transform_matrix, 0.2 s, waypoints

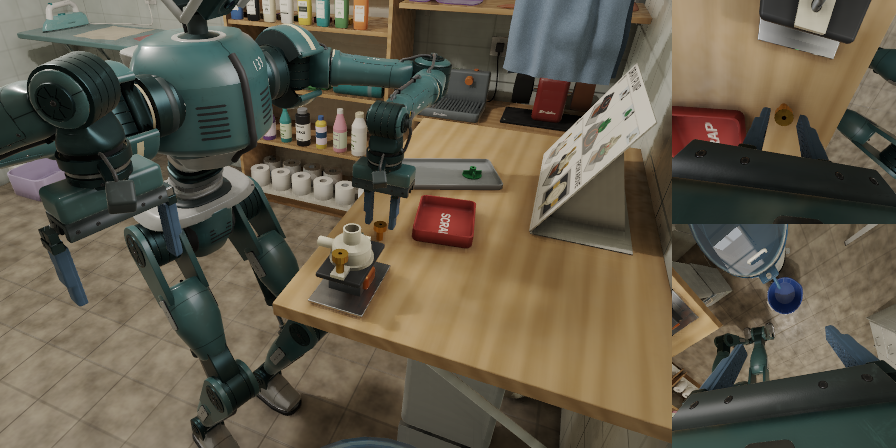R 382 -381 214, 0 0 -100, 0 -100 0, 110. L 393 113 47, -1 -1 -100, -96 -28 1, 38. Base. Camera 857 -560 560, -55 64 -54, 76 65 0
right matrix: 1.000 -0.001 0.000 0.382 -0.001 -1.000 0.000 -0.381 0.000 0.000 -1.000 0.214; gripper: 0.110
left matrix: 0.283 -0.959 -0.008 0.393 -0.959 -0.283 -0.008 0.113 0.006 0.010 -1.000 0.047; gripper: 0.038
base: 0.000 0.000 0.000

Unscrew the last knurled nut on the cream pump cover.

right matrix: 1.000 -0.001 0.000 0.381 -0.001 -1.000 0.000 -0.381 0.000 0.000 -1.000 0.214
left matrix: -0.053 -0.999 0.000 0.395 -0.998 0.053 -0.013 0.111 0.013 0.000 -1.000 0.080
